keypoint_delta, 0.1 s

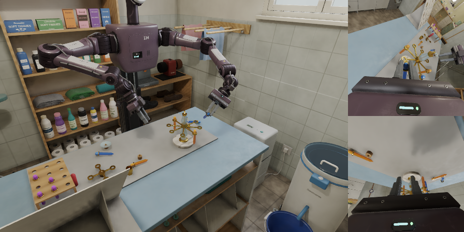R -139 560 947, 53 84 -14, 16 7 98, 25. L 192 522 964, -59 56 -59, -80 -51 32, 14. Base. Camera 1521, 1 49 87, 100 -1 0

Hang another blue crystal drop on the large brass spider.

R474495464450528513445526513 L488491493490467489478453482 B500500500
